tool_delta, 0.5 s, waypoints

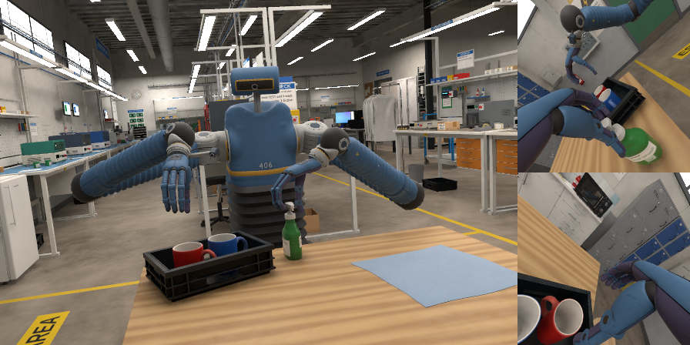R -216 211 1047, 0 97 -25, 1 -25 -97, 102, tips 15 -17 141, 23 100 142, 6 100 142, -10 101 137. L 74 262 1184, -24 97 -9, 90 26 34, 58, tips 15 -5 143, 23 -79 142, 6 -79 142, -10 -78 137. Camera 413, -1 13 99, 100 8 0

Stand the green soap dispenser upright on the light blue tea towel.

R500500500500500500499t500500500i500500500m500500500r500500500 L501504517500500500485t499495501i500505500m500505500r500506500
